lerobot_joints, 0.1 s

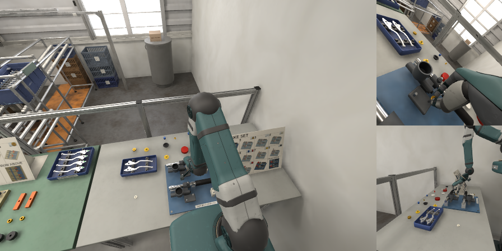R joints -9 52 135 -45 0, 446 75 97, -1 0 -100, 99 15 -1, 0, tips 15 37 124, 16 57 126, 6 44 68. Torso joints 852. Base. Head -11 47. Camera 19 158 954, 67 -13 -73, -19 -98 0
{"j1.pos": -8.8, "j2.pos": 52.5, "j3.pos": 135.4, "j4.pos": -44.6, "j5.pos": 0.0, "grip.pos": 0, "thumb_x.pos": 15.1, "thumb_y.pos": 36.8, "thumb_z.pos": 124.3, "index_x.pos": 15.9, "index_y.pos": 56.9, "index_z.pos": 125.9, "middle_x.pos": 6.5, "middle_y.pos": 44.0, "middle_z.pos": 68.3, "t1.pos": 851.9, "forward.pos": 0.0, "left.pos": 0.0, "turn_left.pos": 0.0, "pan.pos": -11.0, "tilt.pos": 46.8}

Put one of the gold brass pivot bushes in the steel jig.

{"j1.pos": -8.7, "j2.pos": 53.7, "j3.pos": 134.9, "j4.pos": -45.4, "j5.pos": -0.1, "grip.pos": 0, "thumb_x.pos": 16.1, "thumb_y.pos": 41.1, "thumb_z.pos": 123.2, "index_x.pos": 16.2, "index_y.pos": 52.1, "index_z.pos": 124.4, "middle_x.pos": 6.4, "middle_y.pos": 44.0, "middle_z.pos": 68.1, "t1.pos": 851.9, "forward.pos": 0.0, "left.pos": 0.0, "turn_left.pos": 0.0, "pan.pos": -11.0, "tilt.pos": 46.8}
